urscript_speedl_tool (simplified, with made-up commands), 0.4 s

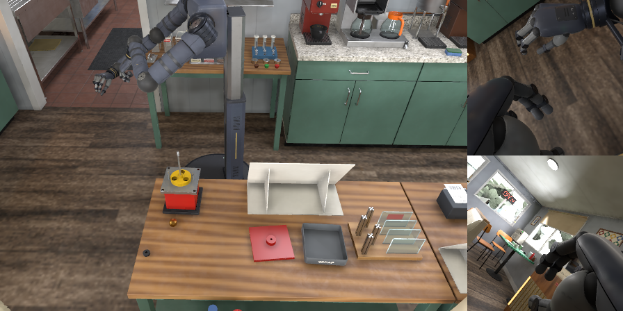R -739 1051 1767, -29 60 -74, -14 -79 -59, 26, tips 15 26 124, 24 68 125, 7 67 125, -10 40 66, -21 40 59. L -537 959 1758, 25 96 10, 97 -26 4, 43, tips 15 -17 124, 23 -75 126, 6 -76 125, -10 -41 66, -21 -39 60. Base. Camera 2000, 1 65 76, 100 -1 0

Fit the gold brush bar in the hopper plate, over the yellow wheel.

right: speedl(in_tool([0.007, -0.076, 0.059, 0.00, 0.00, 0.00]), a=5)
right: rq_move(184)
right: set_thumb([0.000, 0.000, 0.000])
right: set_index([0.000, 0.000, 0.000])
right: set_middle([0.000, 0.000, 0.000])
right: set_ring([0.000, 0.000, 0.000])
right: set_little([0.000, 0.000, 0.000])
left: speedl(in_tool([-0.008, -0.022, 0.093, 0.00, 0.00, 0.00]), a=5)
left: rq_move(141)
left: set_thumb([0.000, 0.000, 0.000])
left: set_index([0.000, 0.000, 0.000])
left: set_middle([0.000, 0.000, 0.000])
left: set_ring([0.000, 0.000, 0.000])
left: set_little([0.000, 0.000, 0.000])
set_base([0.000, 0.000, 0.000])
